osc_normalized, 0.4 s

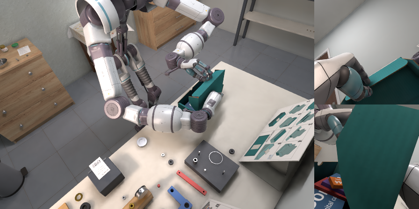R 686 -3 53, -7 67 -74, 8 74 67, 0, tips 17 56 150, 28 62 154, 6 64 154. L 603 8 174, 89 -2 -46, -46 1 -89, 14, tips 21 -40 154, 27 -70 156, 6 -78 158. Base. Camera 946 -709 907, -47 44 -77, 76 64 -10

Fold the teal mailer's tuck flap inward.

[0.000, 0.000, 0.000, 0.000, 0.000, 0.000, 1.00, 0.000, 0.000, 0.000, 0.000, 0.000, 0.000, 0.000, 0.000, 0.000, -0.008, 0.004, -0.064, 0.006, 0.094, -0.005, 0.75, 0.003, 0.026, -0.002, 0.008, -0.041, -0.006, -0.002, -0.031, -0.011, 0.000, 0.000, 0.000]
